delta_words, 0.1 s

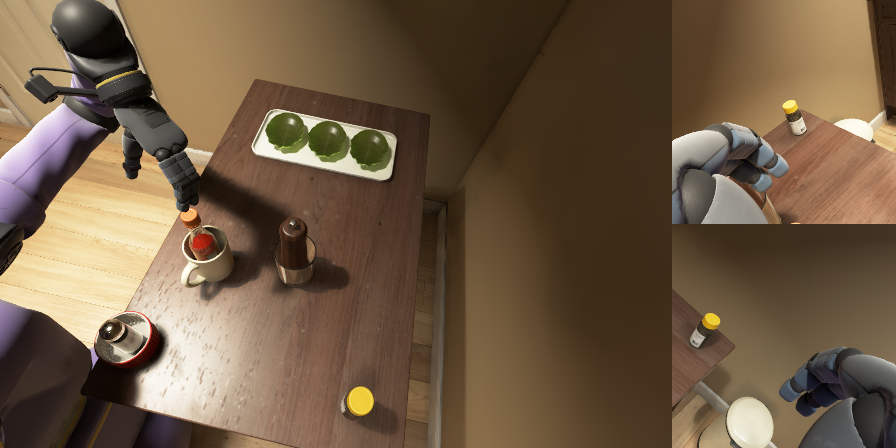R -250 335 -57, 0 100 0, 98 0 -20, 83, tips 17 -11 104, 26 92 107, 7 92 107. L -224 412 318, -14 95 -28, -89 0 45, 83, tips 17 11 104, 26 -92 107, 7 -92 107. Camera 669, 7 84 54, 100 -8 0

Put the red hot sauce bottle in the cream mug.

R right 0 tipaway 0 L left 28 up 19 near 9 tipaway 0t500501500i500499500m500500500
